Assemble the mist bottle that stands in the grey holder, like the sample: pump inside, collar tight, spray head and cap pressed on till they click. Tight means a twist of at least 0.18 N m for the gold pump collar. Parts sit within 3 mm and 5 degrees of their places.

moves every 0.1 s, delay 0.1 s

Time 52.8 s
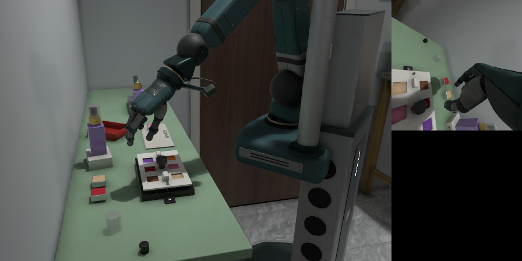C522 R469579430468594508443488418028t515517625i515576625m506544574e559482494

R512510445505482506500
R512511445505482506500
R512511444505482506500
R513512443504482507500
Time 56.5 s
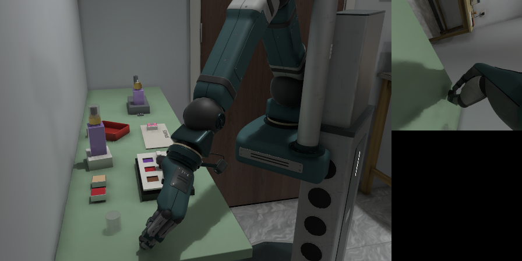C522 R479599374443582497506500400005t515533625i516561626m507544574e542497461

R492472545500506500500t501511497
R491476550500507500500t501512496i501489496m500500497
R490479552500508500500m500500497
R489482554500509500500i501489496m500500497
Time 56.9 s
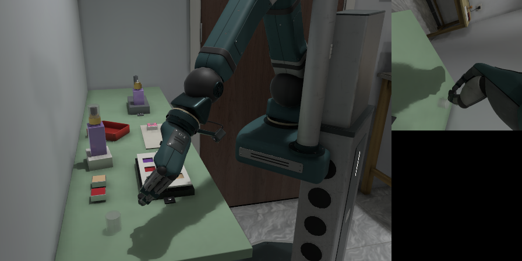C522 R476586393442582502496499400003t515534624i516559625m507544571e550487478

R489484555501509500500m500500497
R489486556501510499500
R488487556501511499500m500500497
R488488556500511500500
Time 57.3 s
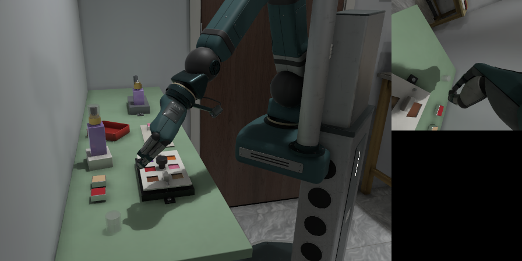C522 R473581412443582508485499401003t515534624i516559625m507544568e555484487

R488489557501511500500m500500497
R488490558501512500500
R488491558501512500500m500500497
R488491558501513500500
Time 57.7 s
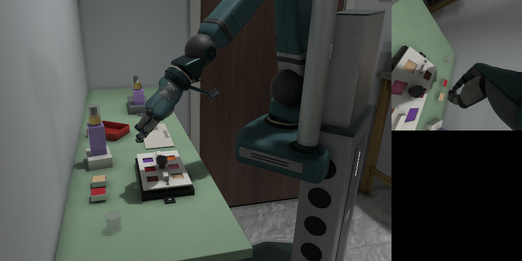C522 R469576435445582517470499405003t515534624i516559625m507544565e563482497

R488491558500514500500
R488492559500514500500
R488493559501514500500
R488493559501514500500
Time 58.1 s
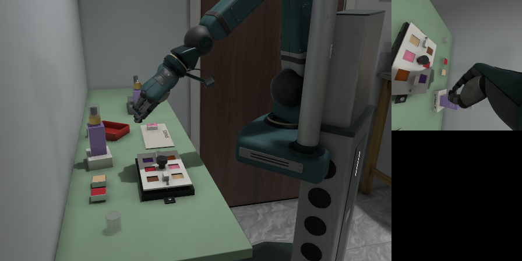C522 R465572457449582526453499412003t515534624i516559625m507544563e571481502

R488493559501515500500
R488494560501515500500
R488495560501515500500
R488495560501515500500
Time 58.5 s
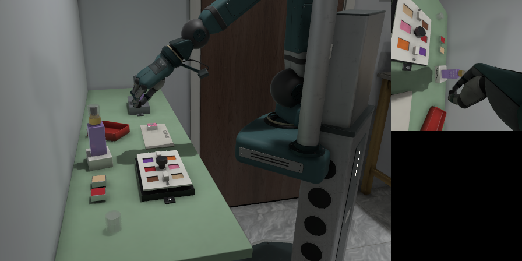C522 R461570480456582536436499423003t515534624i516559625m507544563e575481503

R488495560501515500500
R488495561501515500500
R489496561501515500500
R489497561501514500500
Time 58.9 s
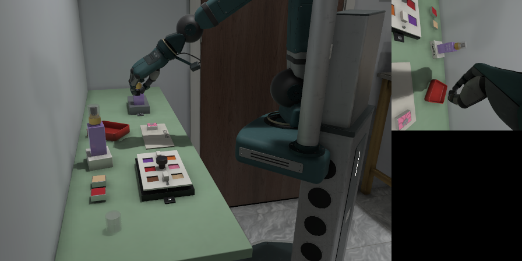C522 R457568503465582544422500438003t515534624i516559625m507544563e574481502

R489498560501514500500
R489498561501514501500
R490498560501513501500
R490499561501513500500
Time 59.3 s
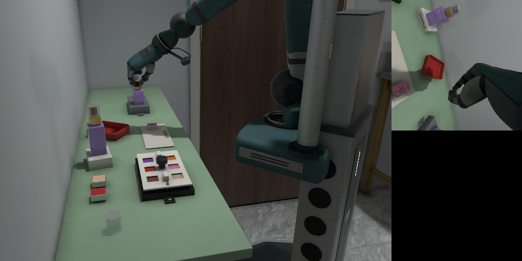C522 R452567526474582550411500454003t515534624i516559625m507544563e568481503

R490500561501512500500
R490501561501512500500
R491502559501511500500
R491505555501510500500t502511497m500501500
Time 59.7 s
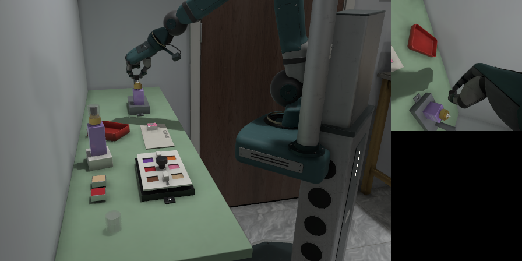C522 R448567550483582554405500470003t515534624i516559625m507544563e558482506

R492507549501508501500
R495508536501506501500
R498508523
R499505511500502500500
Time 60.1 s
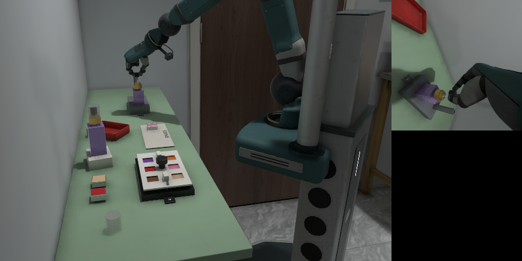C522 R445569568489582556402500481003t516534624i516559625m507545563e549484513

R500502504500501500500
hold
hold
R500500501
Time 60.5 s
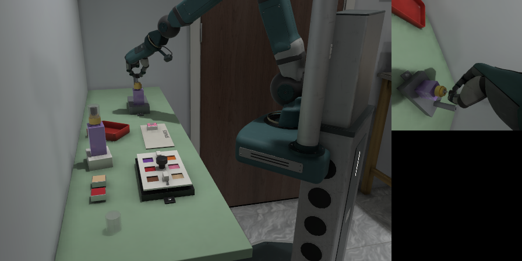C522 R445571571490582556401500483003t516534624i516559625m507545563e548485514

hold
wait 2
R499502499501499501500
R499504498
R499505498501499501500
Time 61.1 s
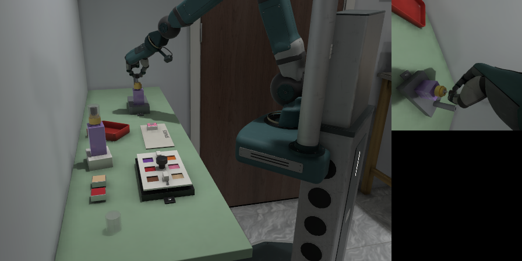C522 R445571571489581557402499482003t516534624i516559625m507545563e548485514

R499505499
R500506500
R500505500
hold
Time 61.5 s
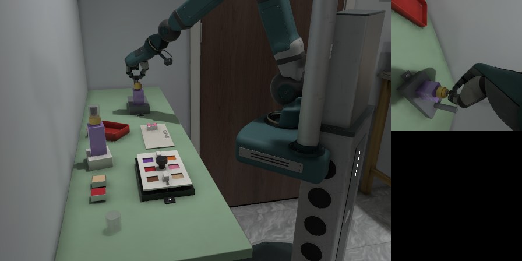C522 R444573571488581558402499482003t515534624i516559625m507545563e547485514

hold
R500501500
R500499500
R500497500
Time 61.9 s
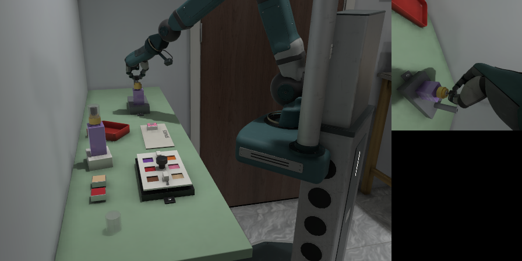C522 R445573571488581557402499482003t515534624i516559625m507545563e547485514

R500496500
hold
hold
hold
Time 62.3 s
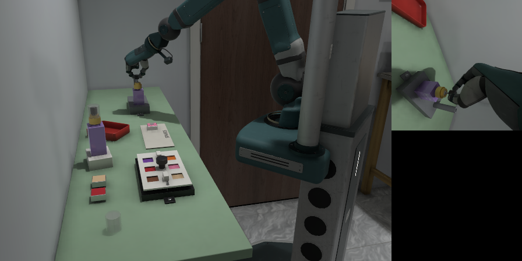C522 R444572571488581557402499482003t516534624i516559625m507545563e548485514

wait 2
R500502500
R500504500
R500505501
R500504501
R500504500
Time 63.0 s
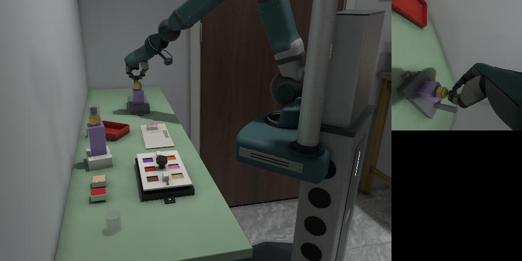C522 R444573571488581557402499482003t515534624i516559625m507545563e547485514

hold
hold
hold
R500501500
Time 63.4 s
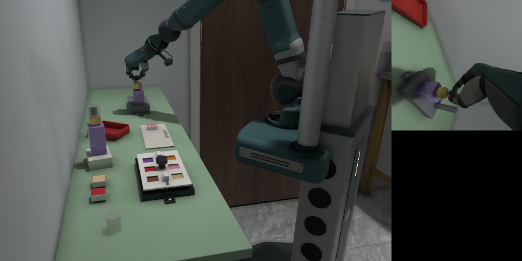C522 R444573571488581558402499482003t515534624i516559625m507545563e547485514

R500499500
R499497500
R499496500
R500496500
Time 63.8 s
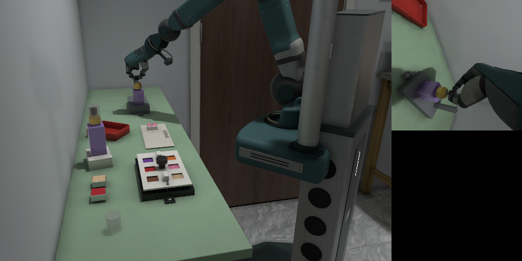C522 R444572571488581557402499482003t516534624i516559625m507545563e547485514

hold
hold
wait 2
R500503501
R500505501
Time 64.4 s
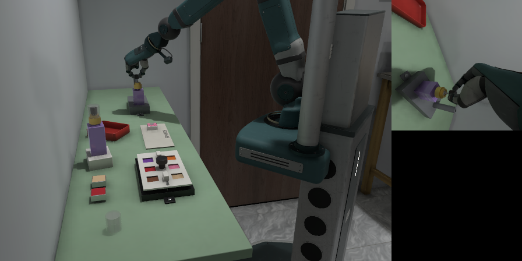C522 R444571571488581557402499482003t516534624i516559625m507545563e548485514

R500506501
R501505500
R501504500
Rt503511497
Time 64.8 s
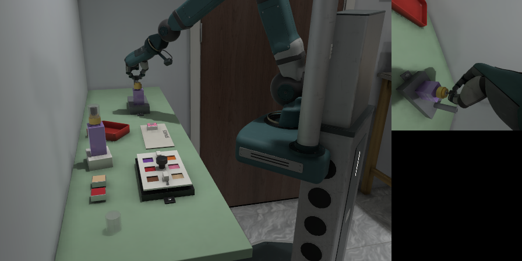C522 R444573571488581558402499482003t515534624i516559625m507545563e547485514

hold
hold
R500502500
R500500500
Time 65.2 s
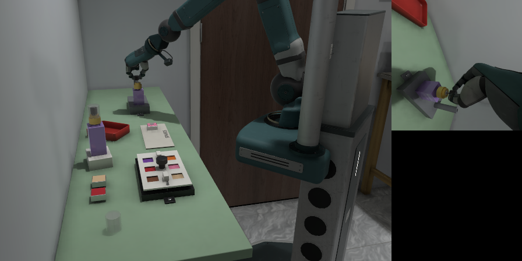C522 R444573571488581558402499482003t515535624i516560625m507545563e547485514

R500498501
R500497501
R500497500
hold
